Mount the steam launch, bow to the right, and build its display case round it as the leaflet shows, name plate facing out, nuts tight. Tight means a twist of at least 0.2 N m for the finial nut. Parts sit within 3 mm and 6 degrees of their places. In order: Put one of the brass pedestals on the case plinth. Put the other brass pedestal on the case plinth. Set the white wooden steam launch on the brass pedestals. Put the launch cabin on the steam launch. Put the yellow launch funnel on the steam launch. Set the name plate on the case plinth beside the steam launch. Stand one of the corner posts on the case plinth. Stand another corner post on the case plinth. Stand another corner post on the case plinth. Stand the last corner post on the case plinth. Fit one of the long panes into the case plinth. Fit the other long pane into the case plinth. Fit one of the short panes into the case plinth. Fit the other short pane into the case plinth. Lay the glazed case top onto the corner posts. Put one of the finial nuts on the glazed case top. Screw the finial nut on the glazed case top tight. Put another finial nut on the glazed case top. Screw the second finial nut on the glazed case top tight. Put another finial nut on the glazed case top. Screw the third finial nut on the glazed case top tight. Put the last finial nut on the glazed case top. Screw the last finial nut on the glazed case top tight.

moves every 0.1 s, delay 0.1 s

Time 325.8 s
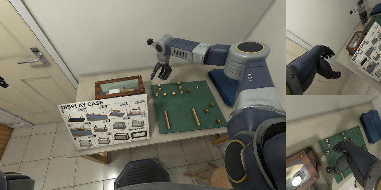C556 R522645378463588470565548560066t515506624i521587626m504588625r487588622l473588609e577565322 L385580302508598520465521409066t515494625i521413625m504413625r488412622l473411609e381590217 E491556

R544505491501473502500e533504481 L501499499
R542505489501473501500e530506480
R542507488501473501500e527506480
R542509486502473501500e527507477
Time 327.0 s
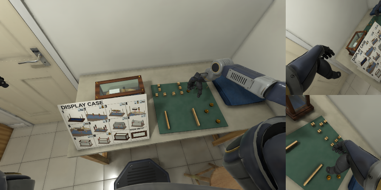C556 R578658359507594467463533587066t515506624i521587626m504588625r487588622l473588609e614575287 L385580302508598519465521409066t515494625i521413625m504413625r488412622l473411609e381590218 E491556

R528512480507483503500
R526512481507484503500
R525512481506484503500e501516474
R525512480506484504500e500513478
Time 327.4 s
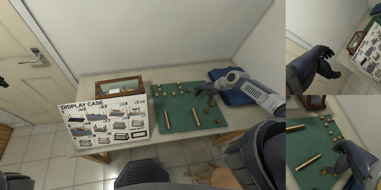C556 R591664351510598481440522577066t515506624i521587626m504588625r487588622l473588609e618583271 L385580302508598519465521409066t515494625i521413625m504413625r488412622l473411609e381590218 E491556

R525513479505484504500e497515479
R525513479505485504500e495517483
R526514478505485504500e495514488
R528515475504484504500e495511493
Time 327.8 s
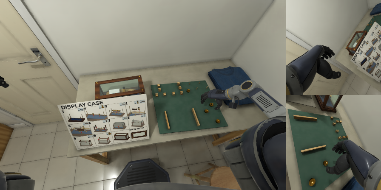C556 R602670343507599491423511563066t515506624i521587626m504588625r487588622l473588609e617590262 L384580302508598519465521409066t515494625i521413625m504413625r488412622l473411609e381590218 E491556

R528516473504483504500e495509498
R526515474503484504500
R523513476502486503500
R517510482501489502500
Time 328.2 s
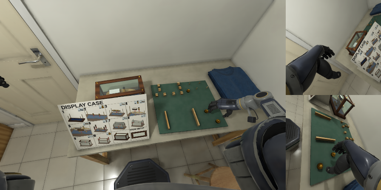C556 R614677332502600499409502542066t515506624i521587626m504588625r487588622l473588609e615595261 L384581303508598519465521409066t515494625i521413625m504413625r488412622l473411609e381591218 E491556

R510506488501493501500
R504502494
R501500498500499500500
R501500499
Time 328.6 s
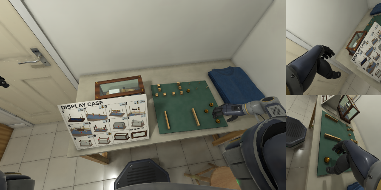C556 R619680327499600501405499532066t515506624i521587626m504588625r487588622l473588609e614596262 L384581303508598519465521409066t515494625i521413625m504413625r488412622l473411609e381591218 E491556

hold
hold
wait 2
R499500499
hold
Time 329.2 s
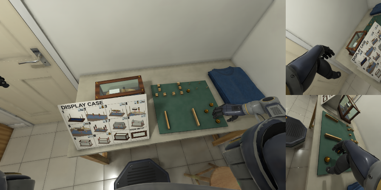C556 R619681327499600500405499531066t515506624i521587626m504588625r487588622l473588609e613596263 L384581303508598519465521409066t515494625i521413625m504413625r488412622l473411609e381591218 E491556

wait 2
Rt500499500i500501500
Rt500495501i501506501m500503501r500493499l500501500
Rt500491501i501510500m501509501r501472489l502482501
Rt501488499i502515498m502515500r502455466l506457488
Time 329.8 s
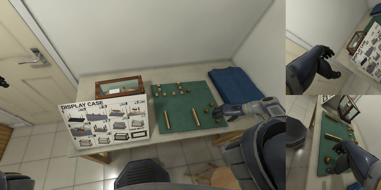C556 R619681327499600500405499531073t515503625i522592626m504590626r487582621l473588610e613596263 L384581303508598519465521409066t515494625i521413625m504413625r488412622l473411609e381591218 E491556

Rt501490499i502509499m502515499r502464451l506453463
Rt500491498r501485462l503474452
Rt500494499i501503500r501498480l501494468
Rl499503488
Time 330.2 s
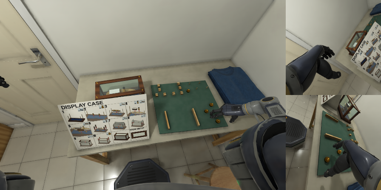C556 R619681327499600500405499531096t515490624i524603625m506606625r489540571l479537567e613596263 L384581303508598519465521409066t515494625i521413625m504413625r488412622l473411609e381591218 E491556

Rl500501496
Rr500500499
Rr500500499
Rt500512501i500492500m500492500
Ri500488500m500488500
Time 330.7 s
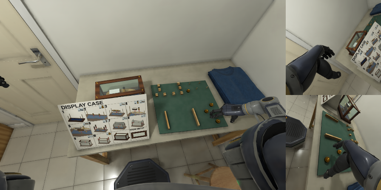C556 R619681327499600500405499531096t515488623i524604625m506606625r490540566l479539560e613596263 L384581303508598519465521409066t515494625i521413625m504413625r488412622l473411609e381591218 E491556

Rt500513501i500488500m500488500
Rt500511500i500488500m500488500
Rt500512500i500487500m500488500
Rt500512500i500488500m500488500
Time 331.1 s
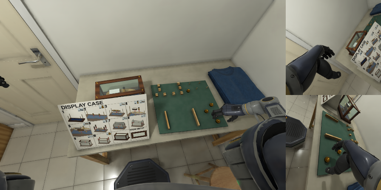C556 R619681327499600500405499531067t515506625i524587625m506589625r490540566l479539560e613596263 L384581303508598519465521409066t515494625i521413625m504413625r488412622l473411609e381591218 E491556

Rt500511500i500494500m500488500
Rt500503500i500495500m500495500
Rt500502500i500496500m500495500
Rt500503500
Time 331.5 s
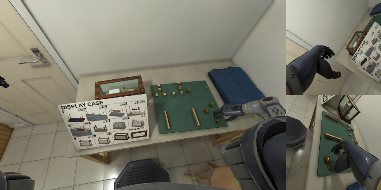C556 R619681327499600500405499531046t515516625i524578625m506577625r490540566l479539560e613596263 L384581303508598519465521409066t515494625i521413625m504413625r488412622l473411609e381591218 E491556

Rt500503500i500499500m500498500l500500499
Rm500499500
R500501500t500503500i500498500m500498500
R500505499t500501500i500499500m500499500
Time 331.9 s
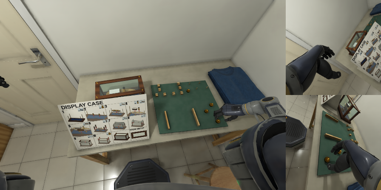C556 R619681327499600500405499531041t515519625i524575625m506575625r490540566l478539559e613596263 L384581303508598519465521409066t515494625i521413625m504413625r488412622l473411609e381591218 E491556

R499509498
R500513499499500499500i500501500m500501500
R500514499
R500513498
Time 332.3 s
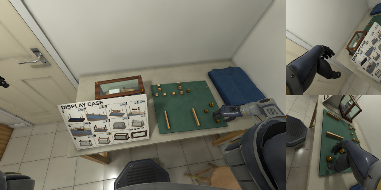C556 R619686327500600499405500531039t515520625i524574625m506574625r490540566l478539559e612598265 L384581303508598519465521409066t515494625i521413625m504413625r488412622l473411609e381591218 E491556

R500510498
R500506499
hold
R500500499
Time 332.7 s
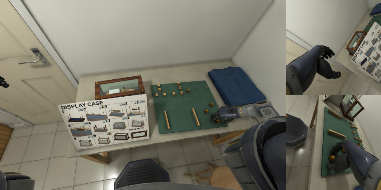C556 R619690327500600499405500531040t515520625i524574625m506574625r490540566l478539559e610600268 L384581302508598519465521409066t515494625i521413625m504413625r488412622l473411609e381591218 E491556

Rt500504500i500497500m500497500
Rt500505500i500495500m500495500
Rt500505500m500495500
Rt499505500i500495500m500495500
Rt499505500i500495500m500495500
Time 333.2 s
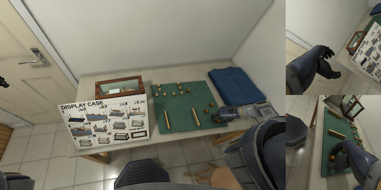C556 R619690327500600499405500531031t516524625i524570625m506570625r490540566l478539559e610600268 L384581302508598519465521409066t515494625i521413625m504413625r488412622l473411609e381591218 E491556

Rt500505500i500495500m500495500
Rt500505500i500495500m500495500
Rt500505500i500495500m500495500
Rt500501500i500499500m500499500
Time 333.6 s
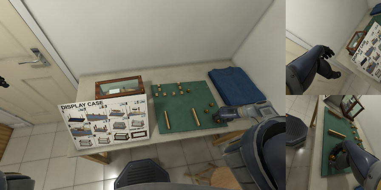C556 R619690327500600499405500531020t515529625i524564625m506564626r490540566l478539559e610600268 L384581302508598519465521409066t515494625i521413625m504413625r488412622l473411609e381591218 E491556

Rt500506498i499498499m500498499r500500499
Rt501510497i499497499m500496498r500500497l501501498
Rt501511497i499496499m500495498
R500498500t501511497i499494499m500494498r500500497l501501497
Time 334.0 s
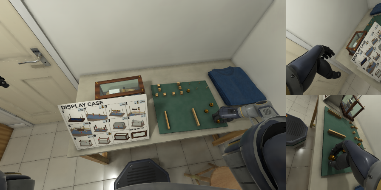C556 R619690327500600499405500531018t515531624i524564625m506564626r490540564l479539558e610600268 L384581302508598519465521409066t515494625i521413625m504413625r488412622l473411609e381591218 E491556

R500495500r500500497
R500492499r500500497l500500498
R500490499r500500497l500500498
R500488499e507493493
